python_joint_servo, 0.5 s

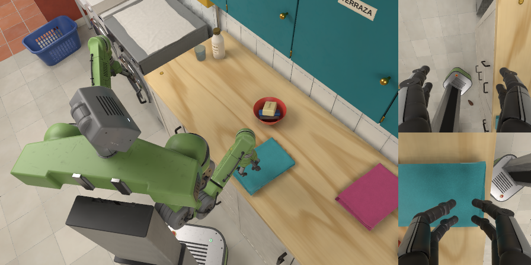R joints 31 -44 66 88 126 140 -39, 325 -342 79, 1 -1 -100, -70 71 -1, 28, tips 18 -23 146, 18 21 147, -18 21 147, -18 -21 146. L joints 13 31 69 15 114 156 -132, 606 315 295, 0 0 -100, 60 -80 0, 126, tips 18 74 147, 18 -74 147, -18 -74 147, -18 74 147. Torso joints 820. Camera -333 -422 1395, 52 21 -83, 18 -97 -14
right.servo_j([0.532, -0.771, 1.153, 1.531, 2.201, 2.438, -0.682])
right.gripper.move(0.028)
right.move_thumb(0.018, -0.023, 0.146)
right.move_index(0.018, 0.021, 0.147)
right.move_middle(-0.018, 0.021, 0.147)
right.move_ring(-0.018, -0.021, 0.146)
left.servo_j([0.222, 0.543, 1.211, 0.264, 1.981, 2.716, -2.308])
left.gripper.move(0.126)
left.move_thumb(0.018, 0.074, 0.147)
left.move_index(0.018, -0.074, 0.147)
left.move_middle(-0.018, -0.074, 0.147)
left.move_ring(-0.018, 0.074, 0.147)
torso.move(0.820)

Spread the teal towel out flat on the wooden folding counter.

right.servo_j([0.531, -0.769, 1.155, 1.528, 2.198, 2.443, -0.684])
right.gripper.move(0.020)
right.move_thumb(0.018, -0.021, 0.146)
right.move_index(0.018, 0.014, 0.145)
right.move_middle(-0.018, 0.015, 0.145)
right.move_ring(-0.018, -0.015, 0.145)
left.servo_j([0.222, 0.543, 1.214, 0.262, 1.980, 2.717, -2.309])
